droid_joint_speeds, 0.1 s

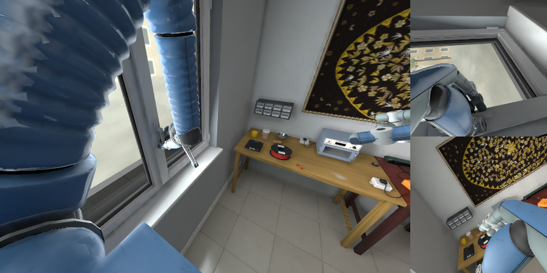R joints 152 64 51 143 52 47 -29, 580 -145 1477, 41 78 -47, 89 -46 2, 154, tips 26 -17 196, 37 167 198, 7 168 200, -22 168 194. L joints 149 -3 -7 137 65 54 -79, 489 568 1235, -22 82 -53, -97 -26 0, 9, tips 26 -62 198, 42 -101 200, 11 -92 200, -18 -64 106. Torso joints 437. Camera 95 48 1627, 73 47 -49, 54 -84 0

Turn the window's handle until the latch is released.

[-0.01, 0.00, 0.00, -0.01, 0.00, 0.00, 0.00, 0.00, 0.000, 0.000, 0.000, 0.000, 0.000, 0.000, 0.000, 0.000, 0.000, 0.000, 0.000, 0.000, -0.06, 0.07, 0.03, 0.04, -0.30, 0.28, 0.61, 1.00, 0.011, -0.081, -0.040, -0.010, 0.033, -0.011, -0.010, 0.042, -0.020, 0.000, 0.010, -0.012, 0.000]
